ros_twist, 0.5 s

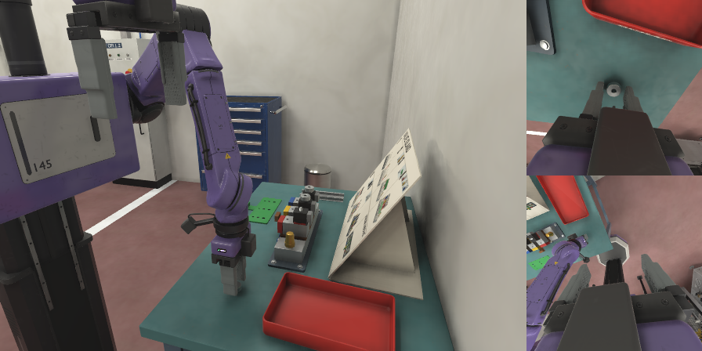R 479 -105 424, 0 0 -100, 0 -100 0, 94. L 456 87 24, 0 0 -100, 18 -98 0, 38. Base. Camera 773 -366 468, -44 82 -35, 88 47 -2

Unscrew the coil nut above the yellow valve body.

right_twist: {linear: {x: 0.000, y: 0.000, z: 0.000}, angular: {x: 0.00, y: 0.00, z: 0.00}}
right_gripper: {position: 0.094}
left_twist: {linear: {x: -0.001, y: 0.007, z: 0.135}, angular: {x: 0.00, y: 0.01, z: -1.11}}
left_gripper: {position: 0.038}
cmd_vel: {linear: {x: 0.000, y: 0.000}, angular: {z: 0.000}}
